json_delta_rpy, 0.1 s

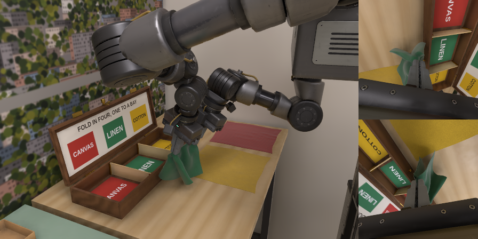R 392 -108 143, 41 3 -91, -84 41 -36, 3. L 428 -27 143, 30 -23 -93, 86 -37 36, 2. Base. Camera 151 756 553, 30 -89 -35, -95 -32 -1

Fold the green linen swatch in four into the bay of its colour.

{"right": {"position": {"x": 13.3, "y": -8.7, "z": -2.0}, "rotation": {"roll": -2.7, "pitch": 0.0, "yaw": 3.6}, "grip": 0.05}, "left": {"position": {"x": 7.4, "y": -6.2, "z": -2.6}, "rotation": {"roll": -2.8, "pitch": 0.2, "yaw": 3.8}, "grip": 0.00}}
